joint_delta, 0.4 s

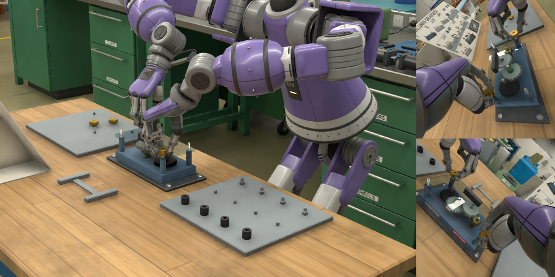R joints 139 44 -118 129 54 -60 82, 474 -83 93, 1 0 -100, 96 27 1, 16, tips 13 31 124, 22 60 125, 6 63 126, -10 43 56. L joints 126 44 -105 95 108 -45 -23, 551 93 92, 1 0 -100, -42 91 -1, 12, tips 19 -34 123, 29 -61 125, 4 -60 124, -10 -43 56. Torso joints 405. Base. Camera 1408 1311 662, -59 -73 -34, -78 63 1

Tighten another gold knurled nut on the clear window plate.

R499500500497501501498485t508541479i498479491m499476488r500500500 L499498501496501500498489t498463481i490525487m500519490r500500500 B500500500
